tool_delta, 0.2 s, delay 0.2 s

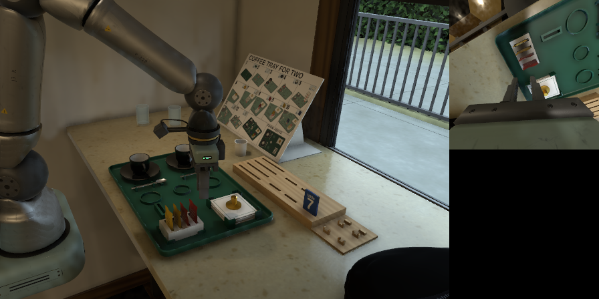R -34 445 726, 0 100 0, -20 0 98, 25. Base. Camera 566, 1 43 90, 100 -3 0

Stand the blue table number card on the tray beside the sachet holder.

R380504499500500561499 B500500500
